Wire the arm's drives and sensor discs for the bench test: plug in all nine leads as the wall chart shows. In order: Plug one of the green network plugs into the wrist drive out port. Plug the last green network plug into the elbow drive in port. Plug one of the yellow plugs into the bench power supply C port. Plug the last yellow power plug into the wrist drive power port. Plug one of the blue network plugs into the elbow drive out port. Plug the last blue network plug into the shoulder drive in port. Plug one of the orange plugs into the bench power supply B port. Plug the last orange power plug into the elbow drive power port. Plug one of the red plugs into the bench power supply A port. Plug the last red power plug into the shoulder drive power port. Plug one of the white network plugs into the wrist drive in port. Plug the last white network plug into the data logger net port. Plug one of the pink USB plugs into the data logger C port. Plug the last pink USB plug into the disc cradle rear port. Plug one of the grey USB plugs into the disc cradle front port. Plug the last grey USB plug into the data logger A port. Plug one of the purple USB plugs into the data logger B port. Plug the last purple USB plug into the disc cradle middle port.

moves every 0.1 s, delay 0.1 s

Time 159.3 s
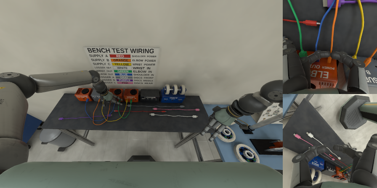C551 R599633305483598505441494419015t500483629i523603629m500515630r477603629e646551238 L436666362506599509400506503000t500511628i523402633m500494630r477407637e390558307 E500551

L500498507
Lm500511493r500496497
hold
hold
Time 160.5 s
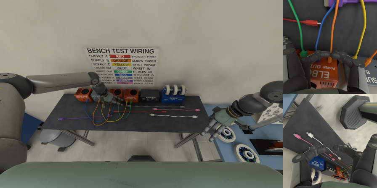C551 R599633305483598505441494419015t500483629i523603629m500515630r477603629e646551237 L437667361506599512400506501000t500510628i523401633m500493630r477403634e389557305 E500551

Lt500503501i500496497m500494500r500496496
Lt500507501m500489500
Lt500509501m500488500
Lm500492501
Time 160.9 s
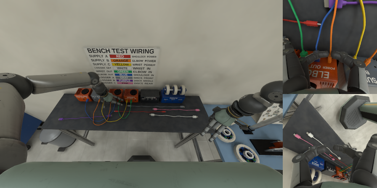C551 R599633305483598505441494419015t500483629i523603629m500515630r477603629e646551237 L437667360506599512400506501008t500514629i523400631m500487630r477402633e388557305 E500551

Lt500503500m500498500
Lm500502500
L499495499501500500500t500499500
L499488498502500500500r500496497
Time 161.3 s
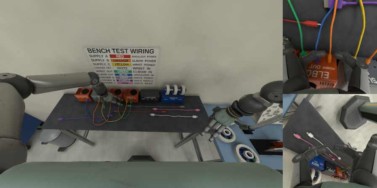C551 R599633305483598505441494419015t500483629i523603629m500515630r477603629e646551237 L437666360506599512400506501017t500518629i523399631m500483630r477403634e388557305 E500551

L503481492503502500500
L511476482504506500500
L520474474503510500500r500496496
L527477469501514500500
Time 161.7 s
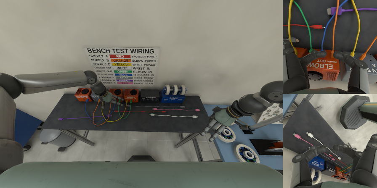C551 R599633305483598505441494419015t500483629i523603629m500515630r477603629e646551237 L440658356507598517400506507015t500517629i523399631m500485630r477401632e385554302 E500551

L533483471500516500500r500496497
L537490480499517500500r500498498e513493513
L540495490499518500500r500496496e522495519
L542498496500519500500r500498498e527499520
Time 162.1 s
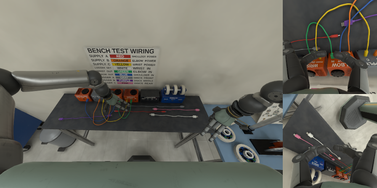C551 R600633305483598505441494419015t500483629i523603629m500515630r477603629e646551237 L455651346511598515405506531015t500517629i523399631m500485630r477399631e386550304 E500551

L543500497500518500500e530500521
L542500498500518500500
L542500499500518500500
L541500499500518499500
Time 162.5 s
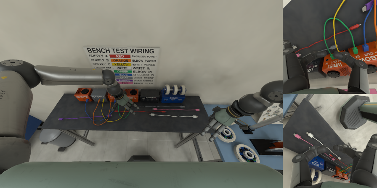C551 R599633305483598505441494419015t500483629i523603629m500515630r477603629e646551237 L473651345514598512417505556015t500517629i523399631m500485630r477397629e398550312 E500551

L542500499500518499500
R499499499 L541500499500518500500
L541500499500518500500e539498513
L541500498500518500500e540499512
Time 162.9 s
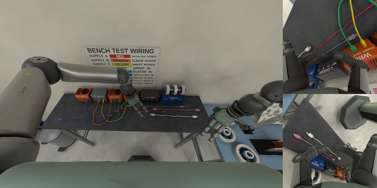C551 R599633305483598505441494419015t500483629i523603629m500515630r477603629e646551237 L492652344517598507436506576015t500517629i523399631m500485630r477397629e413551319 E500551

L542500499500518500500e542500510
L542500499500517499500e541500507
L542500499501518499500
L540500499501518500500
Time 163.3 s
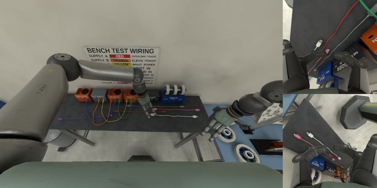C551 R599633305483598505441494419015t500483629i523603629m500515630r477603629e646551237 L510652344518598502458506591015t500517629i523399631m500485630r477397629e431550322 E500551

L541502499500518500500
L542505499500518500500
L540513498500517500500
L538522498500516499500
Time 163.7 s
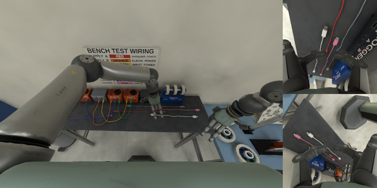C551 R599633305483598505441494419015t500483629i523603629m500515630r477603629e646551237 L529655344518598496485506599015t500517629i523399631m500485630r477397629e450551323 E500551

L529524499501513499500
L519517499501508500500
L509509499501504500500
L503504499
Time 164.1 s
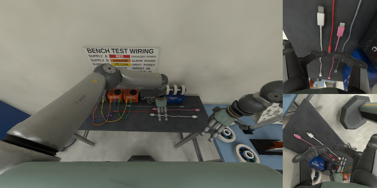C551 R599633305483598505441494419015t500483629i523603629m500515630r477603629e645551237 L540664344517598493501506600015t500517629i523399631m500485630r477397629e467558318 E500551

L500501499
hold
hold
L500506498
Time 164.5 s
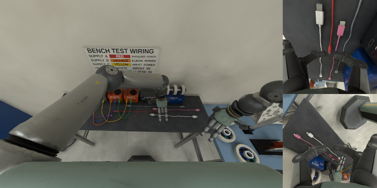C551 R599633305483598505441494419015t500483629i523603629m500515630r477603629e645551237 L541665344517598494502506600015t500517629i523399631m500485630r477397629e469559318 E500551

L500514497
L500520497
L499521498
L499516498500500499500
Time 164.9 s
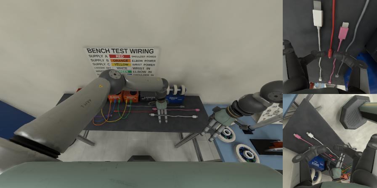C551 R599633305483598505441494419015t500483629i523603629m500515630r477603629e645551237 L541672343517598494502506600015t500517629i523399631m500485630r477397629e471562317 E500551

L498511498
hold
L499501498
hold
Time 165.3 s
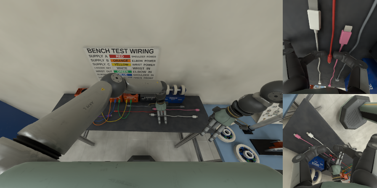C551 R599633305483598505441494419015t500483629i523603629m500515630r477603629e645551237 L541675343518598494502506600015t500517628i523399631m500485630r477397629e471566316 E500551

hold
Lt500499501m500501500
L500500498t500496500m500505500
hold
Lt500496500m500505500
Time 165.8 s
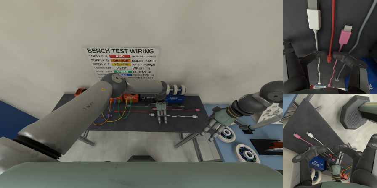C551 R599633305483598505441494419015t500483629i523603629m500515630r477603629e645551237 L542675344518598494502506600011t500515628i523399631m500487630r477397629e472566316 E500551

Lt500497501m500505500
Lt500497501m500505500
Lt500497500m500505500
Lt500496500m500501500
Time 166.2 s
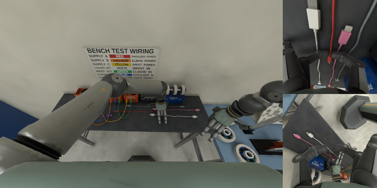C551 R599633305483598505441494419015t500483629i523603629m500515630r477603629e645551237 L542675344518598494502506600002t500512629i523399631m500492631r477397629e472566316 E500551

Lt500497499i500499499m500505497r500502502
Lt500494496i500502502m500511493r500506505
Lt500491494i500505504m500516490
Li500507506r500506505
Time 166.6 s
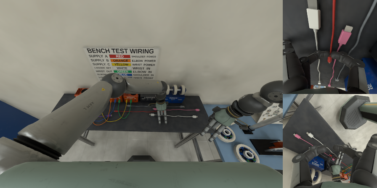C551 R599633305483598505441494419015t500483629i523603629m500515630r477603629e645551237 L542675343518598494502506600000t500511628i523401632m500493630r477400631e472566316 E500551

Li500508506r500506505
Li500506505r500506505
Li500494495r500494495
Li500492493r500496496
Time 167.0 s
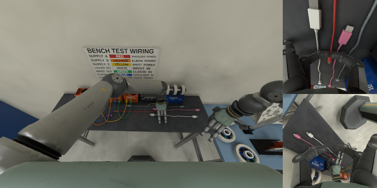C551 R599633305483598505441494419015t500483629i523603629m500515630r477603629e645551237 L542675343518598493502506600000t500511628i523403634m500494630r477406637e472566316 E500551

Li500492493r500497497
Lr500495496
Li500499500r500494495
Li500501501
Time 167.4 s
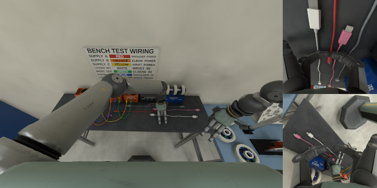C551 R599633305483598505441494419015t500483629i523603629m500515630r477603629e645551237 L542675343518598494502506600000t500511628i523396628m500494630r477399631e472566316 E500551

Li500502502r500497497
hold
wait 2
L499492498
L499483498
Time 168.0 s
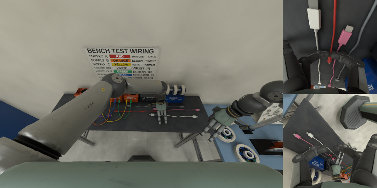C551 R599633305483598505441494419015t500483629i523603629m500515630r477603629e645551237 L542675343518598494502506600000t500511628i523398630m500494630r477397629e472566316 E500551

L499471499
L499461499
L499455497
L500452495
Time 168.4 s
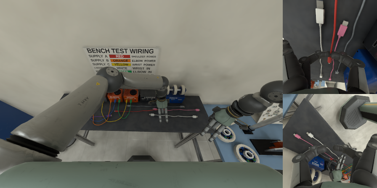C551 R599633305483598505441494419015t500483629i523603629m500515630r477603629e645551237 L542664343518598494502506600000t500511628i523398630m500494630r477397629e468559318 E500551

L501451495
L502451494
L501451493
L501450493
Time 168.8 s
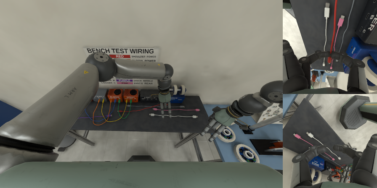C551 R599633305483598505441494419015t500483629i523603629m500515630r477603629e645551237 L543643341518598494502506600000t500511628i523398630m500494630r477397629e464546320 E500551

L501451494
L501452494
L501455494
L501458495
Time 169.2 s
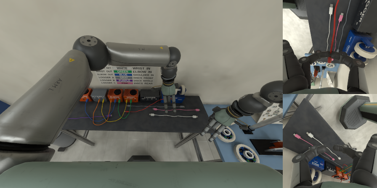C551 R599633305483598505441494419015t500483629i523603629m500515630r477603629e645551237 L543622339518598494502506600000t500511628i523398630m500494630r477397629e462534319 E500551

L500463496e505478493
L500469497e505475491
L500473497e505475490
L499476498e505481492
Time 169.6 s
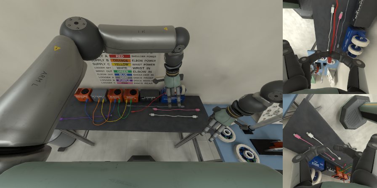C551 R599633305483598505441494419015t500483629i523603629m500515630r477603629e645551237 L544606338518598494502506600000t500511628i523398630m500494630r477397629e462523316 E500551

L498478498
L498479499
L499479499
L499479499e506485492
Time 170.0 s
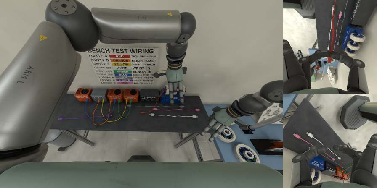C551 R599633305483598505441494419015t500483629i523603629m500515630r477603629e645551237 L544596338518598494502506600000t500511628i523398630m500494630r477397629e462516313 E500551

L499482499e505483490
L498485498e505487492
L498491498
hold
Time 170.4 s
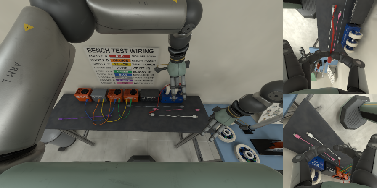C551 R599633305483598505441494419015t500483629i523603629m500515630r477603629e645551237 L544588338517598494502506600000t500511628i523398630m500494630r477397629e463509310 E500551

hold
hold
hold
hold
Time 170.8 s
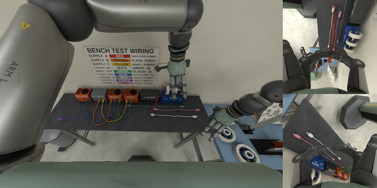C551 R599633305483598505441494419015t500483629i523603629m500515630r477603629e645551237 L544588338518598494502506600000t500511628i523398630m500494630r477397629e463509310 E500551

hold
L498499498
hold
L498499498
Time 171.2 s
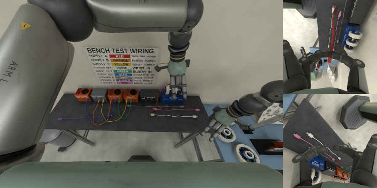C551 R599633305483598505441494419015t500483629i523603629m500515630r477603629e645551237 L544588338518598494502506600000t500511628i523398630m500494630r477397629e463509310 E500551

hold
hold
L491497499
L480495500500499500500
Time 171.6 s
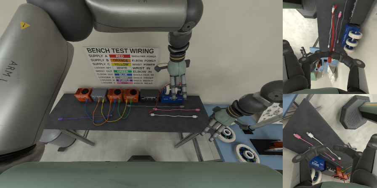C551 R599633305483598505441494419015t500483629i523603629m500515630r477603629e645551237 L544588338518598494502506600000t500511628i523398630m500494630r477397629e462509310 E500551

L466492501
L454490501500498500500
L448489501500498500500
L447489502500498500500e456485493
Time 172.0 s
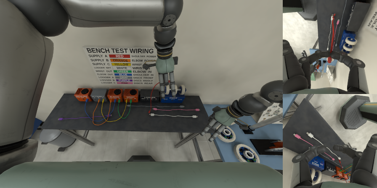C551 R599633305483598505441494419015t500483629i523603629m500515630r477603629e645551237 L528584339518598495500506600000t500511628i523398630m500494630r477397629e449507311 E500551

L447488502e458483488
L448488501499499501500e459489489
L447488501499498500500e459494489
L447489502500498500500
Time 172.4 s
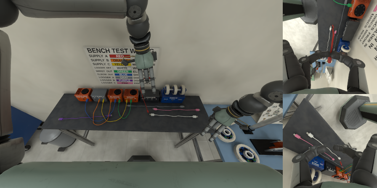C551 R599633305483598505441494419015t500483629i523603629m500515630r477603629e646551237 L505580340518598495498506600000t500511628i523398630m500494630r477397628e429502308 E500551

L447489502500498501500e465492482
L451489501500498501500e471488479
L464491500e480491484
L476494500
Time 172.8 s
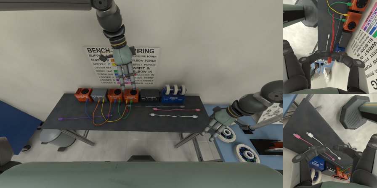C551 R599633305483598505441494419015t500483629i523603629m500515630r477603629e646551237 L484575341518598495495506600000t500511628i523398630m500494630r477397628e412498300 E500551

L489497500
L496499500
hold
L499500499500499500500
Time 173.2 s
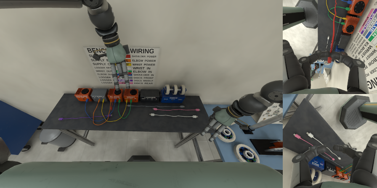C551 R599633305483598505441494419015t500483629i523603629m500515630r477603629e646551237 L480574342518598495494506600000t500511628i523398630m500494630r477397628e408497297 E500551

hold
L498499498500500500500
hold
hold
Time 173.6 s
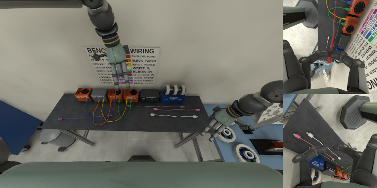C551 R599633305483598505441494419015t500483629i523603629m500515630r477603629e646551237 L480574342518598495494506600000t500511628i523398630m500494630r477397628e408497298 E500551

hold
B500501500
B500506500
B500514500
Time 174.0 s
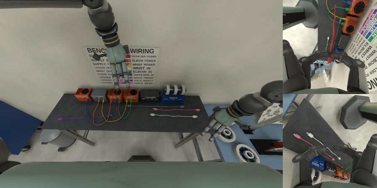C551 R599633305483598505441494419015t500483629i523603629m500515630r477603629e646551237 L480574342517598495494506600000t500511628i523398630m500494630r477397628e408497298 E500551

B500522499
B500530499
B501537499
B501543500
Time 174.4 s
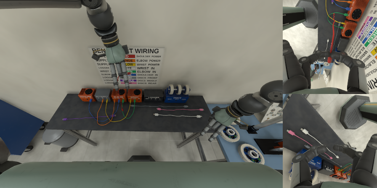C551 R598633305483598505441494419015t500483629i523603629m500515630r477603629e647551237 L479574342517598495494506600000t500511628i523398630m500494630r477397628e408497297 E500551

B501550499
B500556499
L498499498 B500560499
B500565499
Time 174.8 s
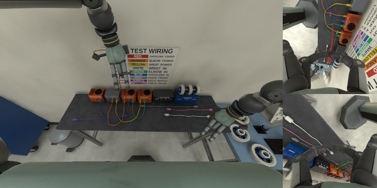C551 R599633305483598505441494419015t500483629i523603629m500515630r477603629e648551237 L480575342517598495494506600000t500511628i523398630m500494630r477397628e410497297 E500551

B501566499
B501569499
B501571499
B501571499
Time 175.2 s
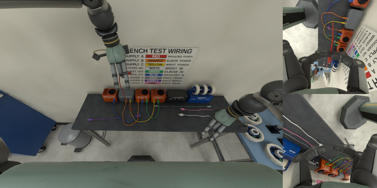C551 R599633305483598505441494419015t500483629i523603629m500515630r477603629e650551237 L480574342518598495494506600000t500511628i523398630m500494630r477397628e412497297 E500551

B501569499
B501569499
B501567499
B500564499
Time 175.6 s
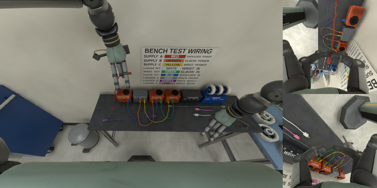C551 R600633305483598505441494419015t500483629i523603629m500515630r477603629e650551237 L480574342518598495494506600000t500511628i523398630m500494630r477397628e412497298 E500551

B500560499
B501553499
B501548499
B500542499
